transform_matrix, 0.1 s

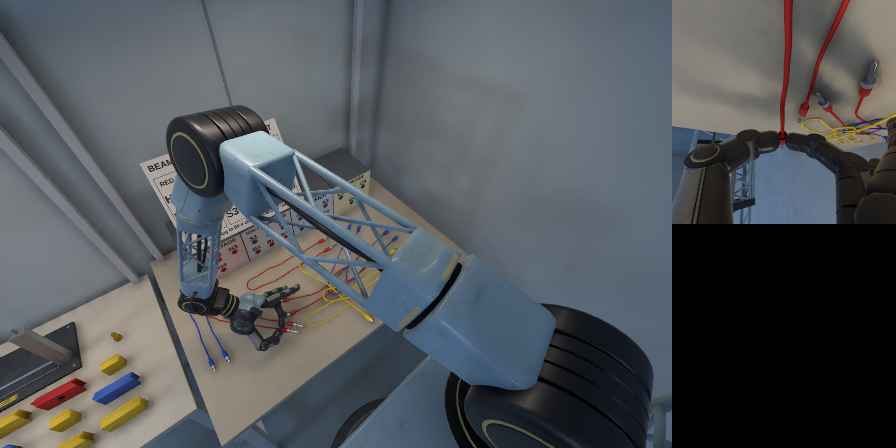R 539 104 53, -44 -49 -75, 61 -77 15, 6, tips 0 -17 159, 30 126 155, 0 12 161, -30 124 157. Camera 142 217 952, 51 -42 -75, -64 -77 0
matrix: 0.657 0.615 -0.436 0.539 0.396 -0.774 -0.494 0.104 -0.641 0.152 -0.752 0.053; gripper: 0.006; thumb: 0.000 -0.017 0.159; index: 0.030 0.126 0.155; middle: 0.000 0.012 0.161; ring: -0.030 0.124 0.157

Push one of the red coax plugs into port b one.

matrix: 0.508 0.750 -0.423 0.551 0.431 -0.647 -0.628 0.114 -0.745 0.137 -0.653 0.123; gripper: 0.000; thumb: 0.000 0.000 0.148; index: 0.030 0.128 0.153; middle: 0.000 -0.014 0.143; ring: -0.030 0.126 0.156
